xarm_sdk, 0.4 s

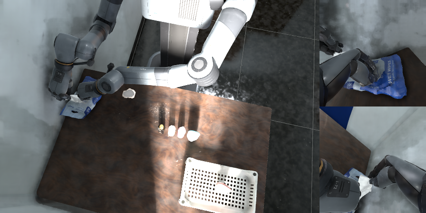R 498 -354 141, 10 -11 -99, 98 -15 11, 0, tips 13 42 123, 24 51 125, 6 49 126, -13 48 121. L 433 -322 29, -2 -19 -98, -28 94 -18, 12, tips 17 -33 123, 25 -62 124, 6 -61 124, -13 -40 67. Camera 762 92 1019, -33 -8 -94, -23 97 0
right.set_servo_cartesian([498.2, -354.3, 140.6, 173.5, 5.4, 80.6])
right.set_gripper_position(0)
right.move_thumb(13.4, 42.3, 123.0)
right.move_index(23.8, 51.4, 125.2)
right.move_middle(5.6, 49.0, 125.7)
right.move_ring(-12.6, 47.9, 120.7)
left.set_servo_cartesian([433.4, -321.8, 28.9, -169.6, -4.1, -164.5])
left.set_gripper_position(108)
left.move_thumb(17.1, -32.8, 122.6)
left.move_index(24.9, -61.8, 124.1)
left.move_middle(5.6, -61.3, 124.0)
left.move_ring(-13.1, -40.5, 66.7)

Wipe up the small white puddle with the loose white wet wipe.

right.set_servo_cartesian([510.7, -354.5, 136.8, 173.5, 5.3, 80.6])
right.move_thumb(22.0, 75.8, 105.2)
right.move_index(21.9, 27.9, 114.4)
right.move_middle(5.6, 37.3, 118.8)
right.move_ring(-13.0, 47.8, 120.7)
left.set_servo_cartesian([433.0, -321.2, 24.3, -169.7, -4.3, -164.4])
left.set_gripper_position(0)
left.move_thumb(18.2, -41.3, 120.4)
left.move_index(24.9, -56.8, 123.1)
left.move_middle(5.6, -56.3, 122.4)
left.move_ring(-13.2, -40.5, 61.5)
